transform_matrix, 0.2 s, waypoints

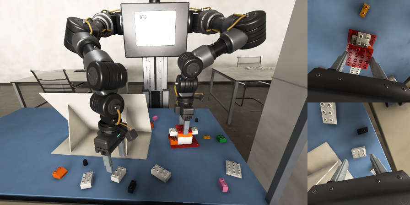R 620 -155 71, 0 0 -100, 93 -36 0, 62. L 436 112 75, 0 0 -100, 100 6 0, 63. Base. Camera 996 -26 436, -92 1 -38, 2 100 -2
right matrix: 0.363 0.932 0.003 0.620 0.932 -0.363 0.001 -0.155 0.002 0.002 -1.000 0.071; gripper: 0.062
left matrix: -0.060 0.998 -0.003 0.436 0.998 0.060 -0.002 0.112 -0.001 -0.003 -1.000 0.075; gripper: 0.063
base: 0.000 0.000 0.000

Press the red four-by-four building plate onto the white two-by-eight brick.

right matrix: 0.363 0.932 0.001 0.621 0.932 -0.363 0.001 -0.154 0.001 0.001 -1.000 0.070
left matrix: -0.062 0.998 -0.010 0.437 0.998 0.062 -0.005 0.113 -0.004 -0.010 -1.000 0.074; gripper: 0.053
